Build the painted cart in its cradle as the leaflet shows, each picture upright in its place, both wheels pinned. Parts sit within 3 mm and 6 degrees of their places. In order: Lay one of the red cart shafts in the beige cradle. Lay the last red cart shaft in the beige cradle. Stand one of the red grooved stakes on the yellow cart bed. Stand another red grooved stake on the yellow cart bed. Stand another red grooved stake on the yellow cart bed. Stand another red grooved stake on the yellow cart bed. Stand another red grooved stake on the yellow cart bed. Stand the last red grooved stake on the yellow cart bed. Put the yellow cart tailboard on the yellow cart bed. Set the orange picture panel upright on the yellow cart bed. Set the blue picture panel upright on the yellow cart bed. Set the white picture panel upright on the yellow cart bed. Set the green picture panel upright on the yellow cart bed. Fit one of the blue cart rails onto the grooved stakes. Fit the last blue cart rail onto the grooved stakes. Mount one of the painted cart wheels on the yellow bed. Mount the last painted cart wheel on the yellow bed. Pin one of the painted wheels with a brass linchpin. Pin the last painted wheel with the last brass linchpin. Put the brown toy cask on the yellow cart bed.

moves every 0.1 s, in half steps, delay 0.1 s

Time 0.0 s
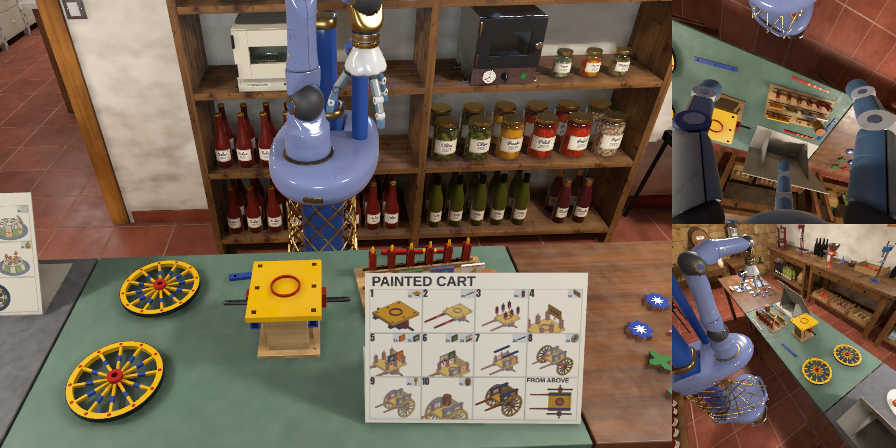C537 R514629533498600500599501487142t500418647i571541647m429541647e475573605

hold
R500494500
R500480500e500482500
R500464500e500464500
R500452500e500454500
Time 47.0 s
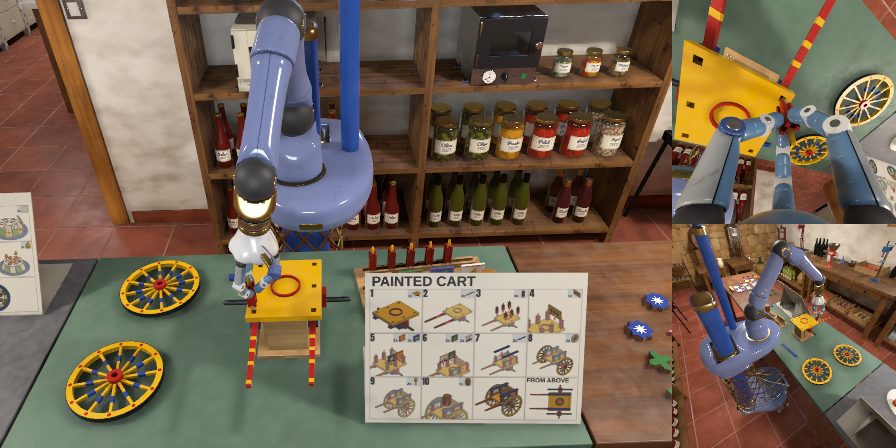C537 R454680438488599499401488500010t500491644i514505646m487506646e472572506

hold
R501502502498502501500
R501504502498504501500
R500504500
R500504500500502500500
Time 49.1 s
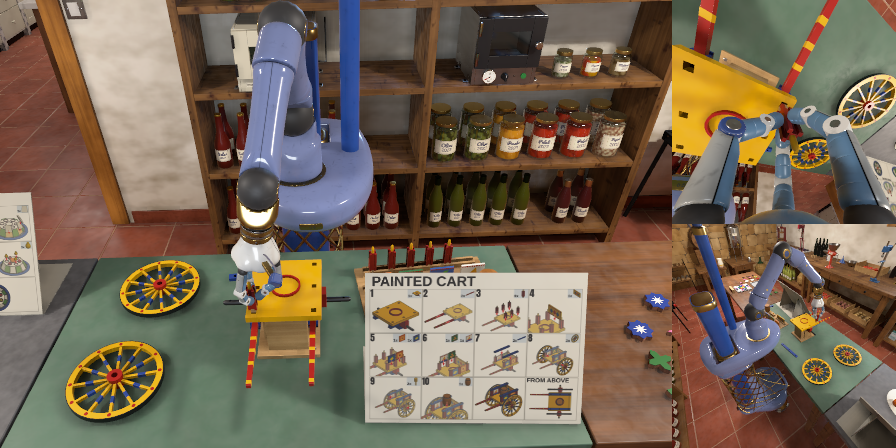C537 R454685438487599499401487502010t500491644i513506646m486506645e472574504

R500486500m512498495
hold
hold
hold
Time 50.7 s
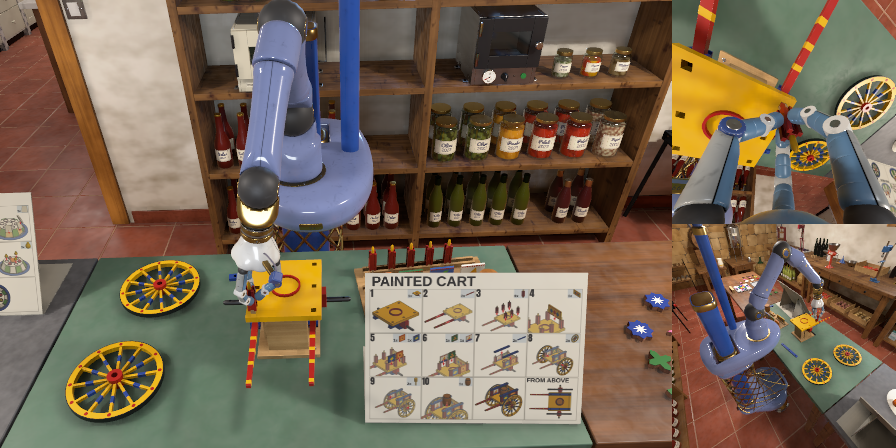C537 R454685438487599496401487501010t500491644i513506646m486506645e473573504

R501510502
R500510500
R500506500
hold
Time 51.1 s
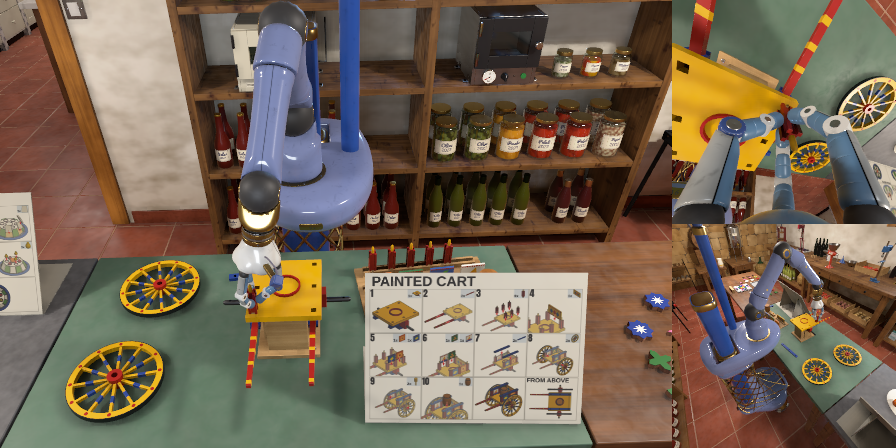C537 R454687438487599496401487501010t500491644i513506646m486506645e473574503

hold
R500500500t500501500i491498496m509498496
Rt500501500i497499499m503500499
Rt500499500i501500500m499500500
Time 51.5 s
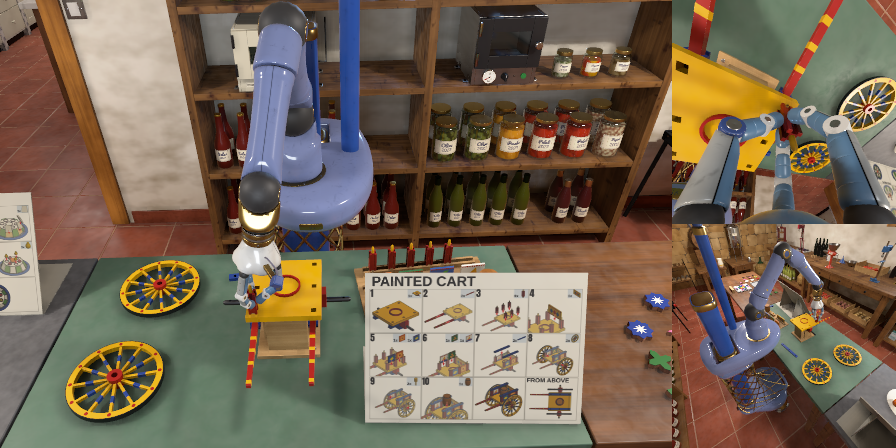C537 R454688438487599496401487501010t500491644i514506646m486506646e473574503

Rt500498500i501501500m499501500
Rt500497500i501501500m498501500
Rt500497500i502502500m498502500
Rt500493501i505504500m495504500
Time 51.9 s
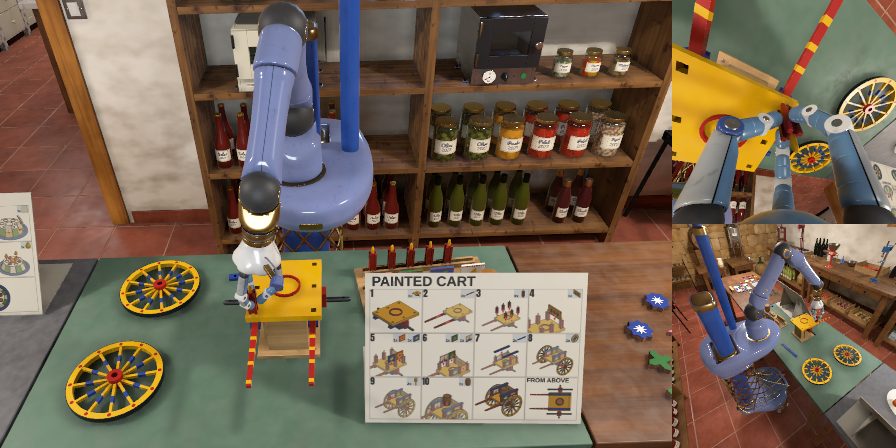C537 R454688438487599496401487501015t500488644i516507646m484507646e473574503

Rt500489501i506505500m494505500
Rt500490502m496504501
Rt500493502
R501496502i501502500
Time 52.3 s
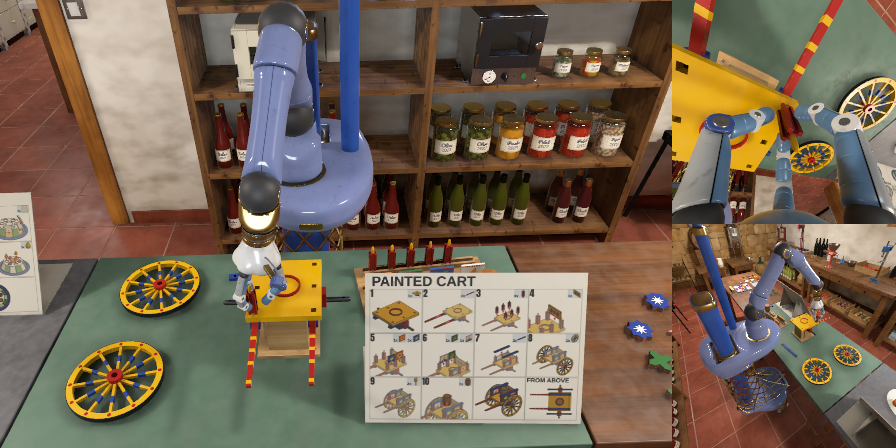C537 R454687438487599496401487501032t500477646i522511646m479512647e473574503

R504474502t500498500
R510454508t500499500
R536460527501498497500
R565482547
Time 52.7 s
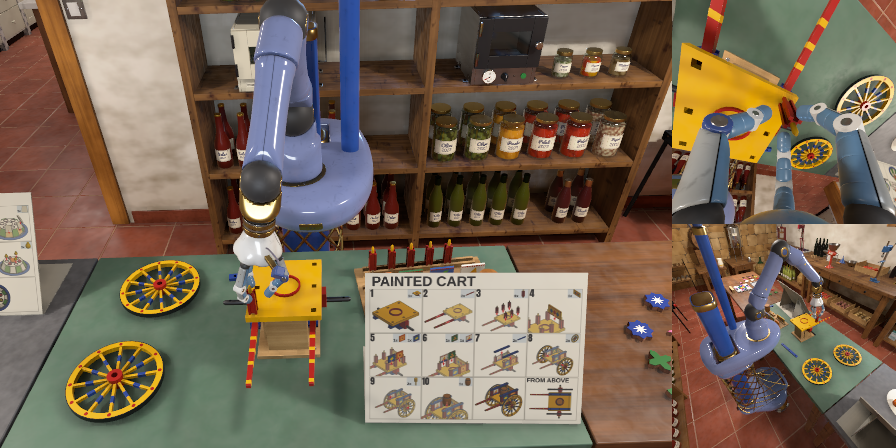C537 R458681441488599496401488500033t500475646i522513646m479512647e474570509

R582498555502498496500
R587506556
R588510558502498496500
R592510560502496496500
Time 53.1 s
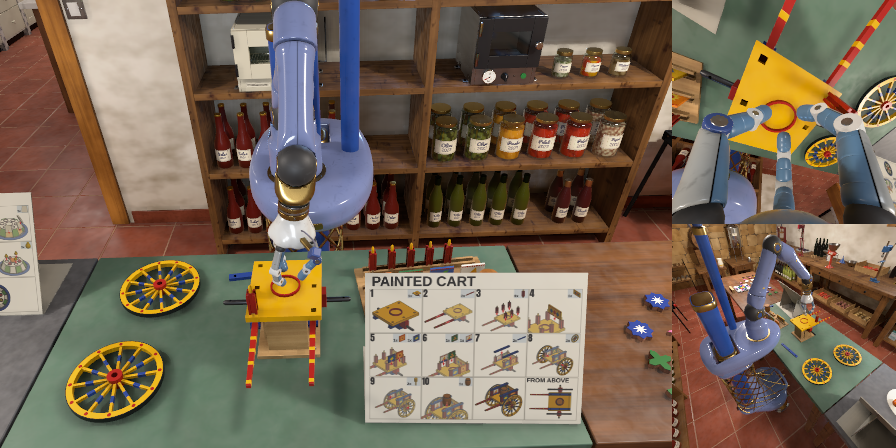C537 R476682452490599496401490499034t500475647i522513646m479512647e479566516

R589514562
R585518560502498496500
R584518558502498496500
R587516559502498496500
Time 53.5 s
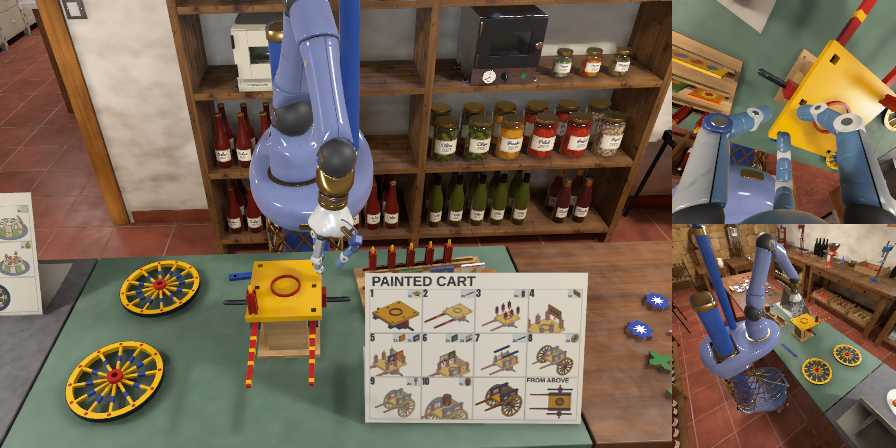C537 R495685465492600497400492497034t500475647i522513646m479512647e485565521

R588514558502496496500
R588514558502496496500
R586518557502498496500
R584520558502498496500
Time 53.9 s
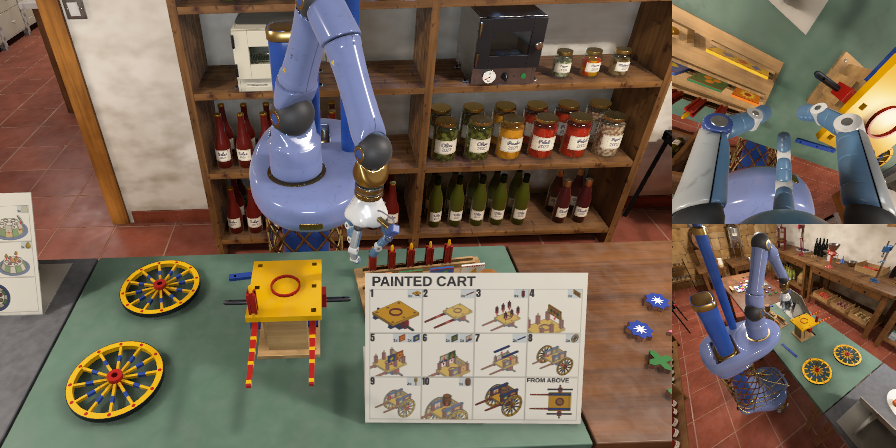C537 R514688476494600498400494495034t500475647i522513646m479512647e492565524

R586518557502498496500
R587516556501496494500
R587514559501496494500
R584514563502498496500
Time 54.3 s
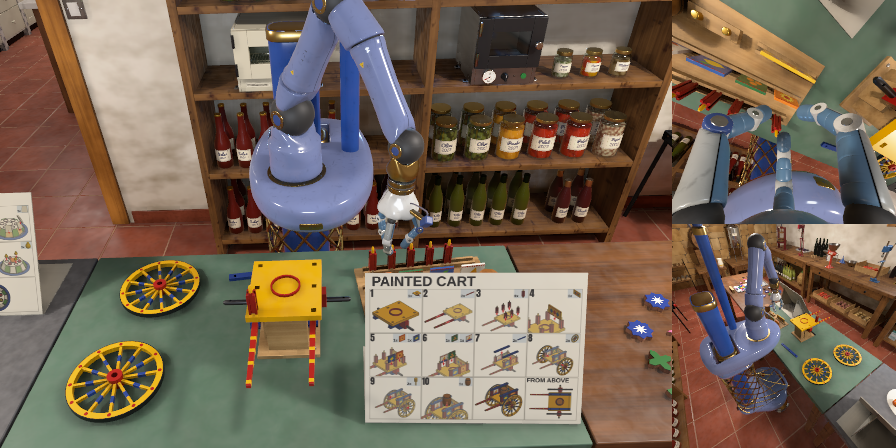C537 R533692488496600498400496492034t500475647i522513646m479512647e500567527

R584514563502498496500
R583514564501498494500
R583514561501496494500e536518508
R582518559502496496500
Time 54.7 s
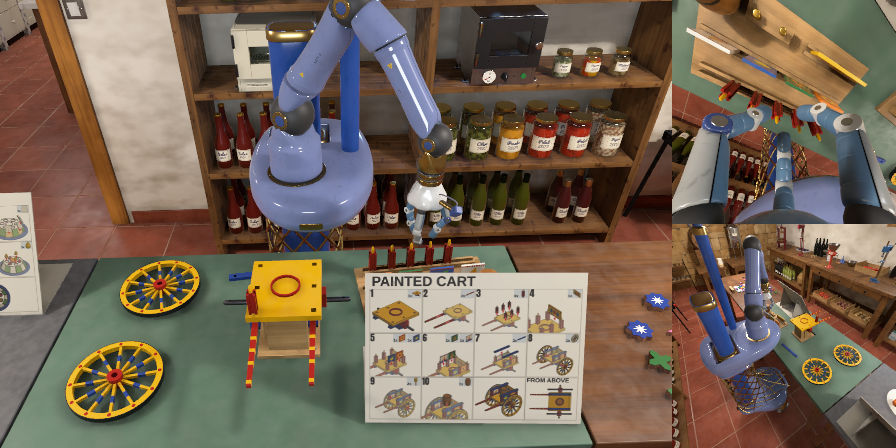C537 R552695501499600499400499490034t500475647i522513646m479512647e509571530

R577520555502498496500
R571522550501498494500
R548532536
R525542517
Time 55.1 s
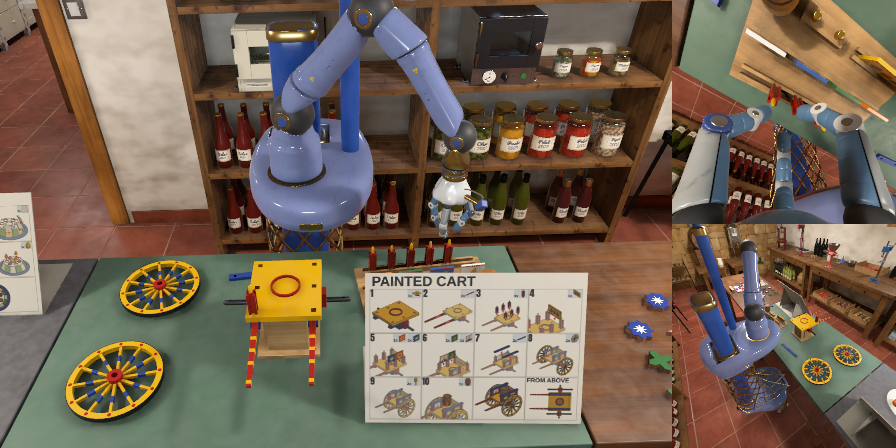C537 R566701511501600500401501489034t500475647i522513646m479512647e518576531

R509530506
hold
hold
hold
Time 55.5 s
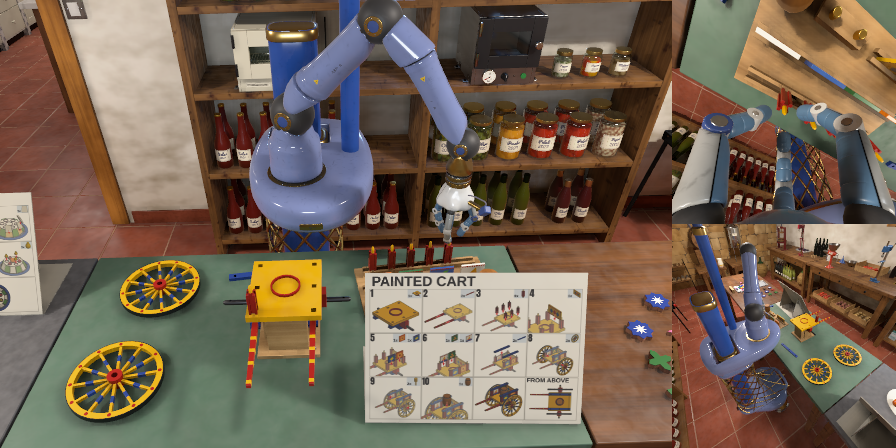C537 R568705512501600500401501489034t500475647i522513646m479512647e521579531

R499500498
hold
hold
R499500498
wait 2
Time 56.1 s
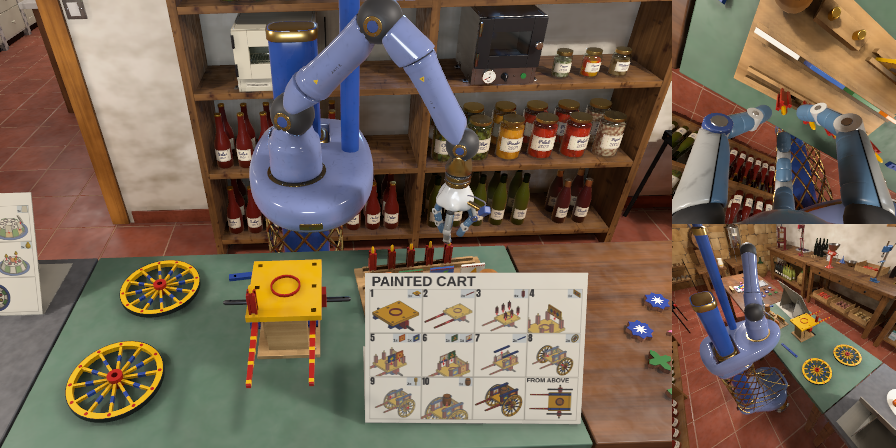C537 R568705511501600500401501489034t500475647i522513646m479512647e521579531

hold
R497520499
R497540499
R499546498
R502538499502500499500
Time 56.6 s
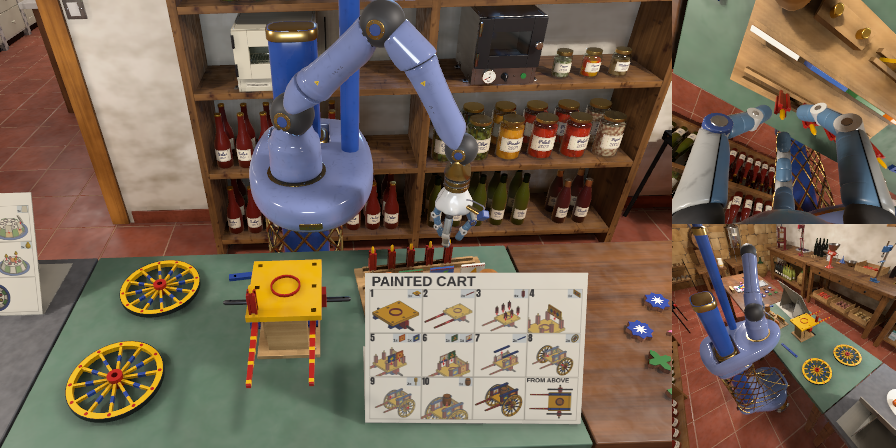C537 R567711511501600500401501489034t500475647i522513646m479512647e524582529

R502528499
R500520500
R501510502
hold
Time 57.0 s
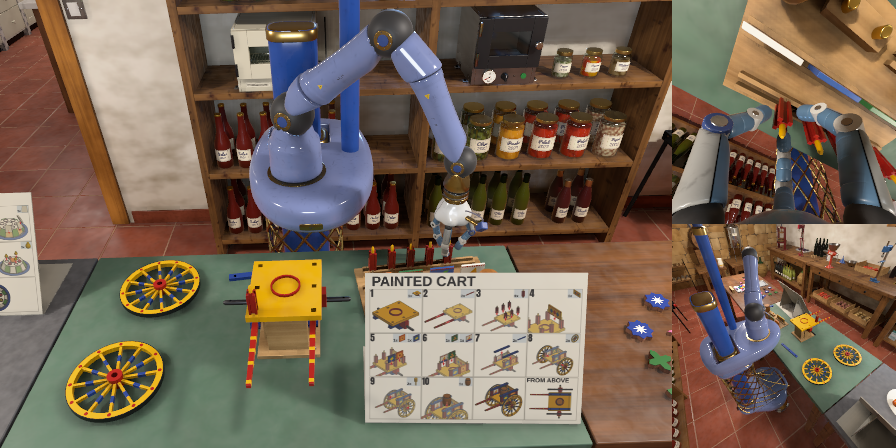C537 R567716511502600501401502489034t500475647i522513646m479512647e526585528

hold
hold
Rt500505500i497498500m505498500
hold
Rt500505500i497498501m505497500
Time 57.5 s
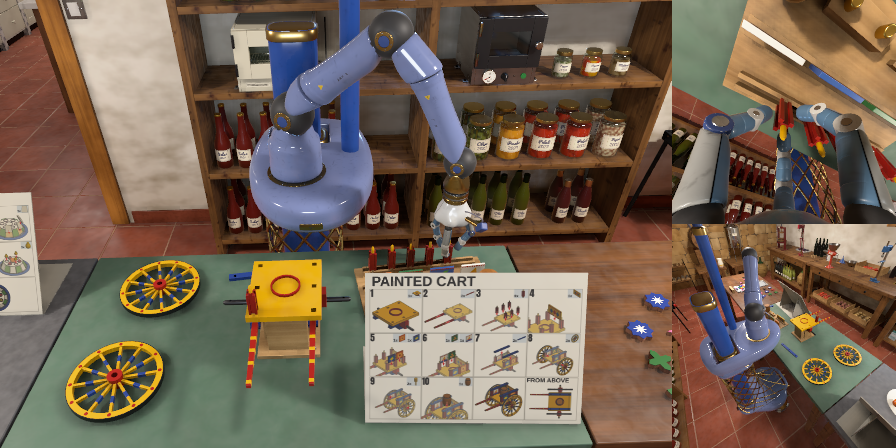C537 R568716511502600501401502489028t500479647i520512646m482511647e526585528

Rt500505500i496498500m505497500
Rt500505500i496498500m505497500
Rt500505500i495497500m505497500
Rt500505500i498499500m501499500
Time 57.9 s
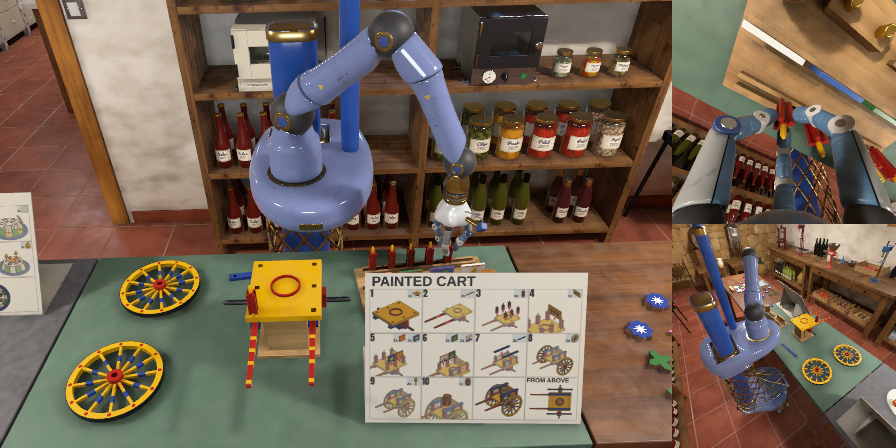C537 R568716511502600501401502489018t500484647i517510647m486508648e526585528

Rt500502499i497498498m504498498
Rt500505497i492496496m509495495
Rt500507496i488493494m513493493
Rt500507496i488494494
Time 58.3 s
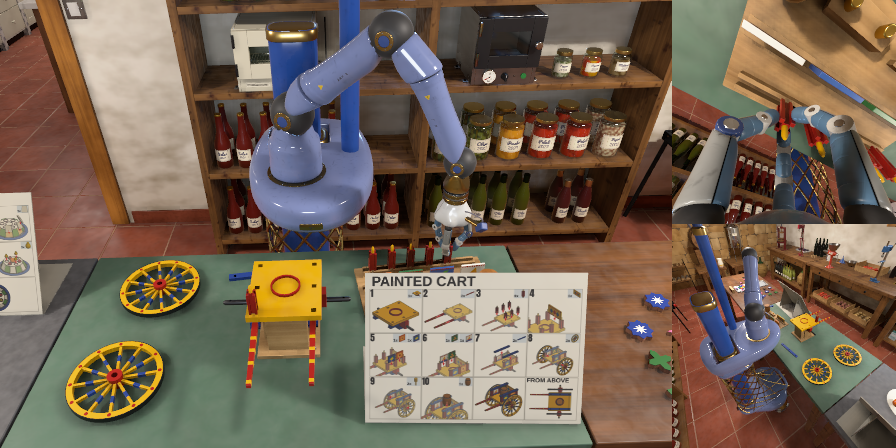C537 R568716511502600501401502489016t500486646i516509646m487507647e526585528

hold
R502498499t500502498i488497494m512498494
Rt500502499m512499495
R499492498
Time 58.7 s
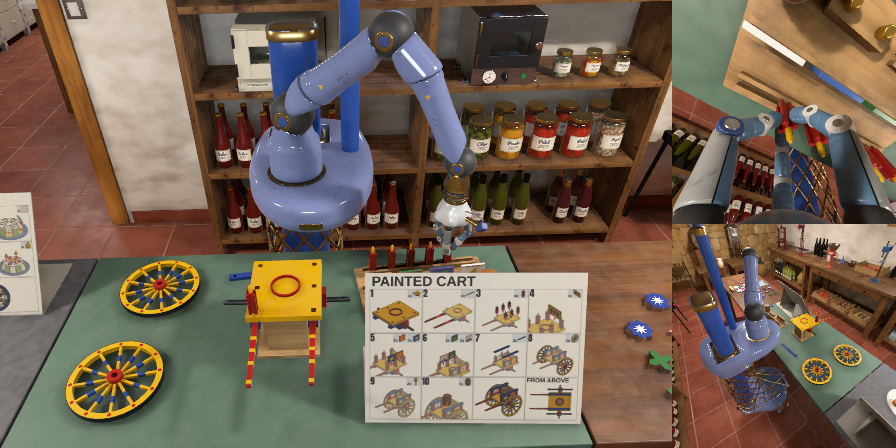C537 R568716511502600501401502489012t500489644i516507646m487504646e526585528

R497478499i488498495
R497466499m512500495
R500458500
R501464502t500501500m513500495
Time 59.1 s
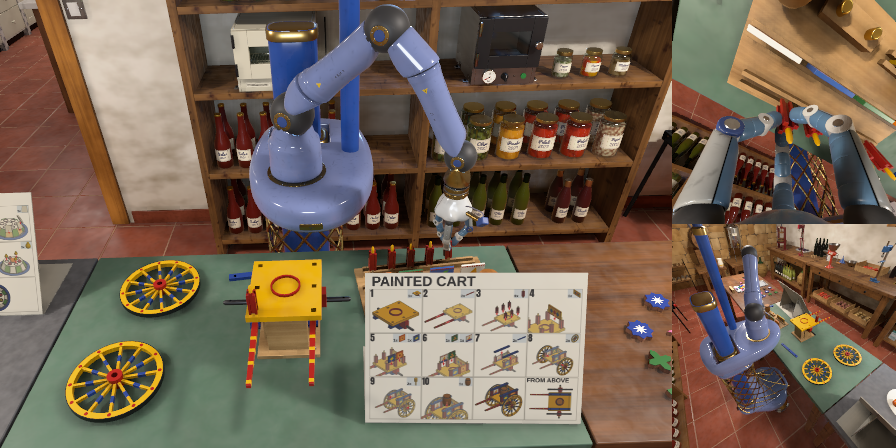C537 R568708511502600501401502489012t500489644i516507646m487505646e523581529

Rm513500494
R500496500
Ri488498495
hold
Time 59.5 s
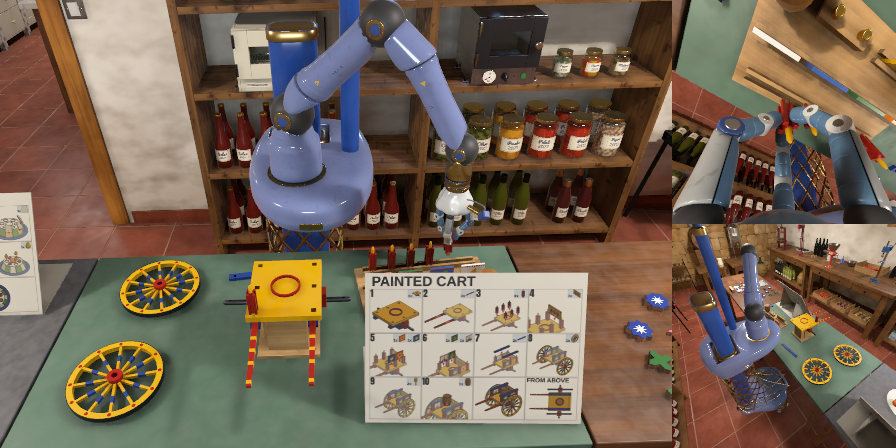C537 R568707511502600501401502489012t500489645i516507646m487505646e522580530

R490492492
R472482475
R453472459499502503500t500500499
R439464444499504503500t500499500m514501494
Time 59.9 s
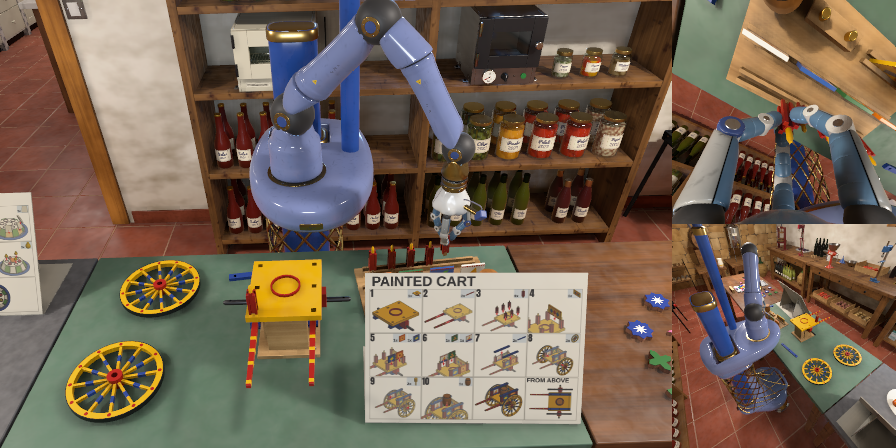C537 R562704507501600501401501489012t500489645i516507646m487505646e518577528

R428460439i487498494
R418458438499504503500t500504498i490496495m510496495
R415460440m510495495
R419462442499504503500
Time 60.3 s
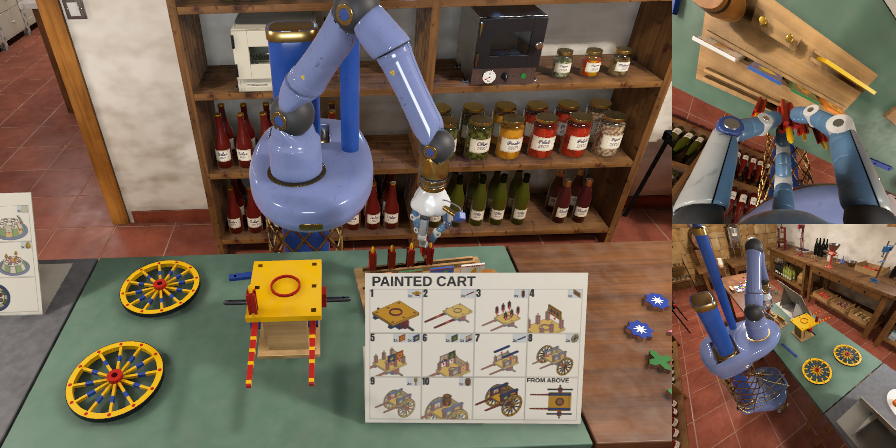C537 R545695494500600500400500492012t500489644i516507646m487505646e505570526

R419464442t500503499m511497495
R416464444500504504500
R413466444500504504500
R413468444499504503500m512498495
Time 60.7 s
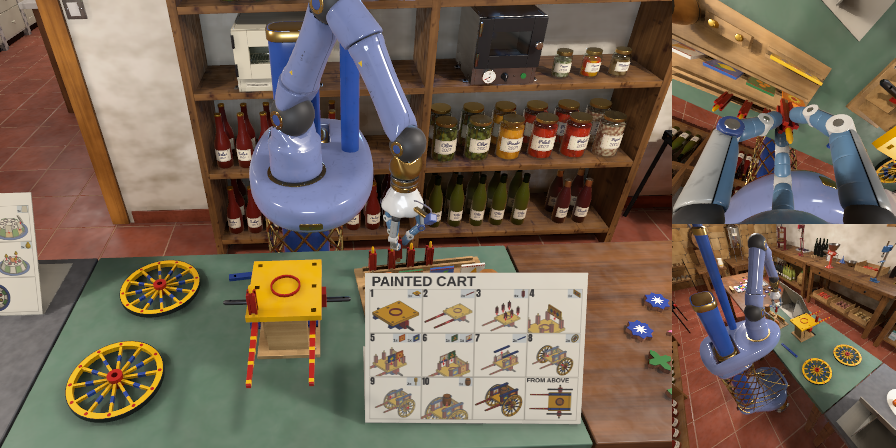C537 R525687481499600501400499495012t500489644i516507645m487505646e494566526

R413468444499504503500
R414468445499504503500
R413472448500504504500
R411474452499504503500
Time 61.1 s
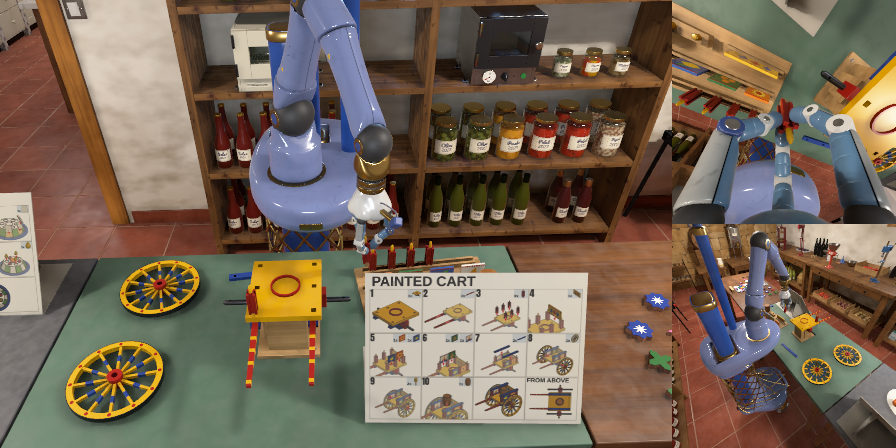C537 R508681472498600500400498498011t500490644i516507645m488505646e486563526

R407476457499504503500
R404478464499504503500
R402480467499504503500
R401484470499504503500i489497496
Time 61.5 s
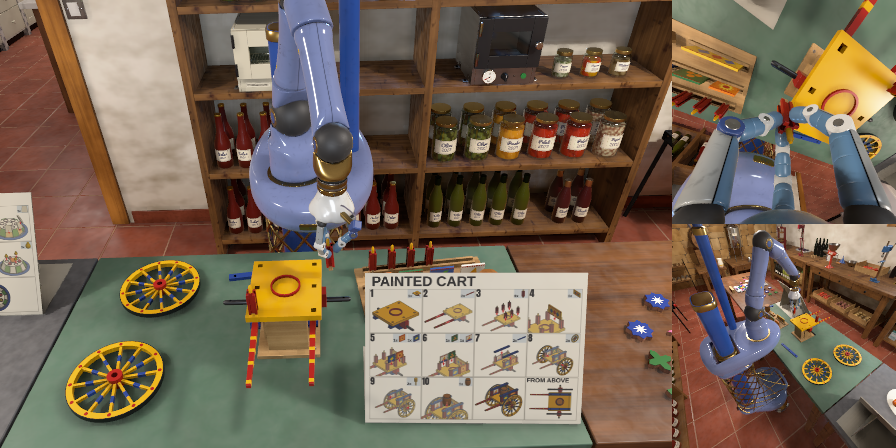C537 R487677464497600500400497501011t500490644i516507645m488505646e479562526

R401488475500504504500
R401490477500504504500i490498496
R401492477499504503500
R400496480499504503500i490499496
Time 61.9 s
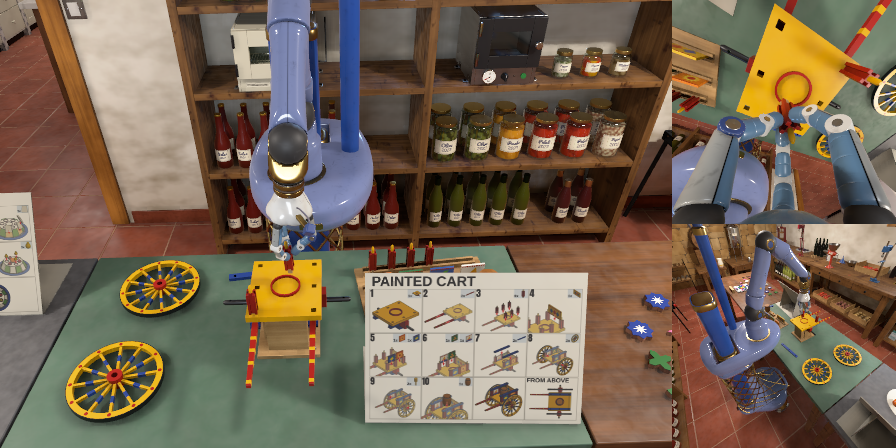C537 R463674459495600501400495504010t500490644i516506646m488505646e474562524

R418510486
R448530488i489499496e483510473
R477534493
hold
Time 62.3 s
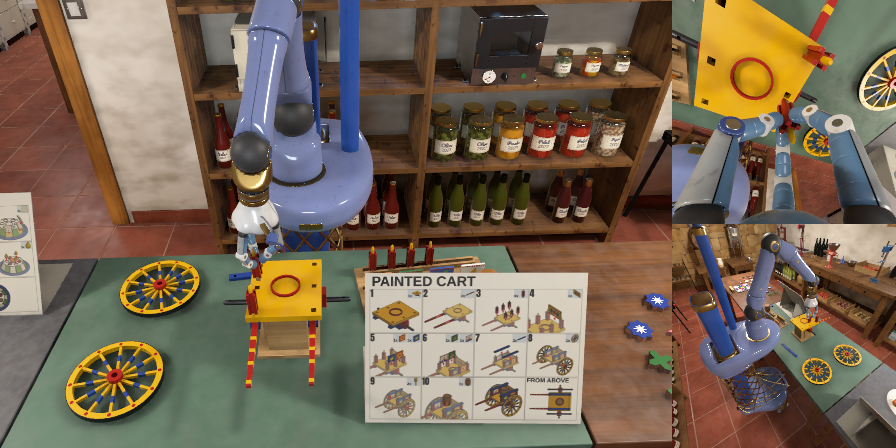C537 R453679457495600501400495504010t500490644i515507646m488505646e470565518

R500504500498502501500m512498494
hold
R500500500498500501500
hold
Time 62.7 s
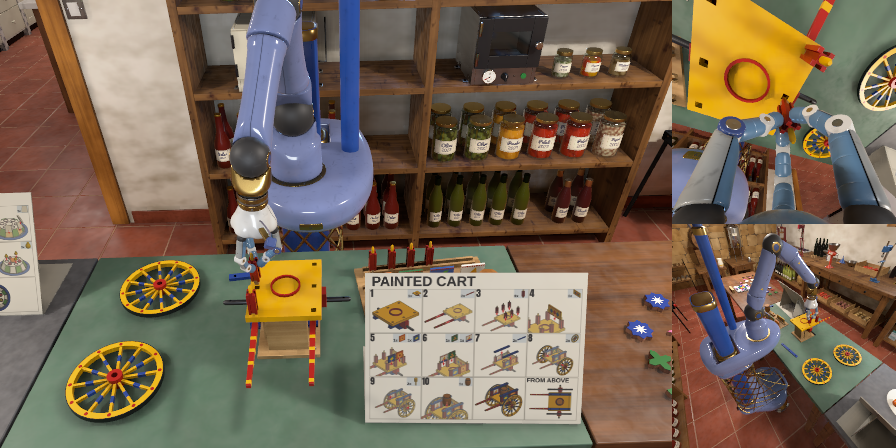C537 R453680457494600500400494505010t500490644i515507646m488505646e470565518

hold
R502500499499494503500
R502502499498488504500t500501499
R502504499499486506500
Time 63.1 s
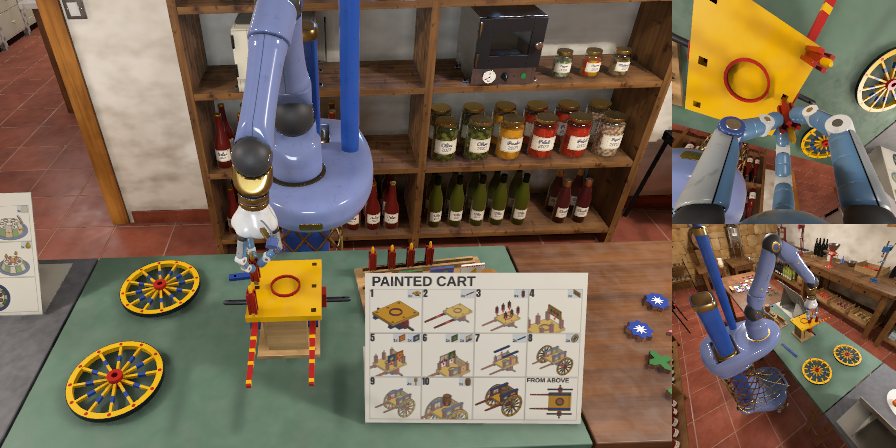C537 R453680457492600499400492500010t500490644i515507646m488505646e470564519

R500504500499486506500
R500506500i489499495
R499506498
hold
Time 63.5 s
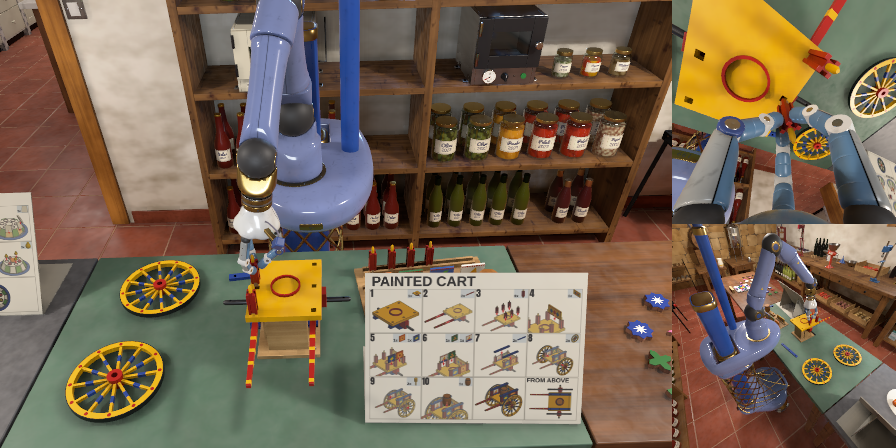C537 R453681457490599498401490495010t500490644i515507646m488505646e471565518

R502504499t500501500
R502504499
R500504500
R499504498
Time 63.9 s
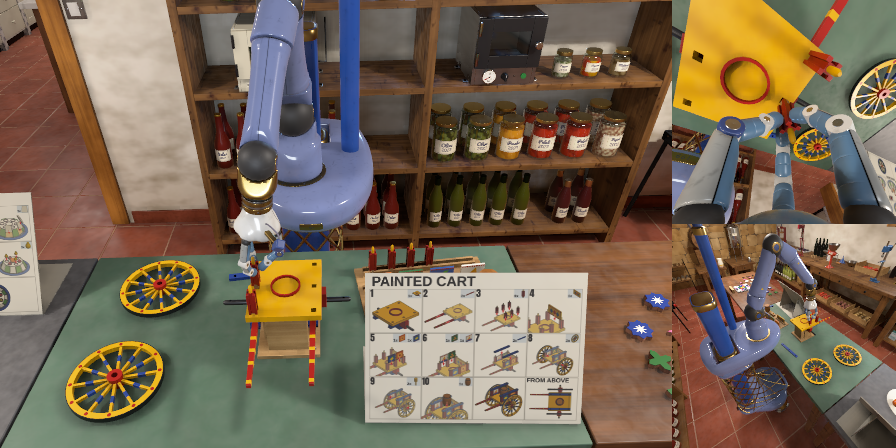C537 R453682457490599498401490495010t500490644i515507645m488505646e471565518

R500506500
R500508500
R500510500
R502510499
